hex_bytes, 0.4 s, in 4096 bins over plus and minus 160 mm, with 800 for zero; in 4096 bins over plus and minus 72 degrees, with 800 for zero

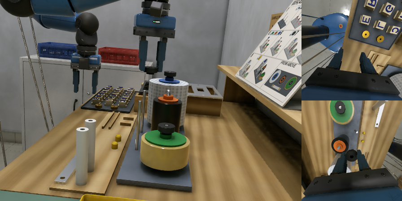R 7 88 716, 0 100 0, -98 0 -19, 33. L -213 220 982, -1 100 1, 100 1 3, 52. Base. Camera 303, 2 24 97, 100 -8 0

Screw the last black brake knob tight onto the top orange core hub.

85061F886800800800FEF80080080080080080071F800800800
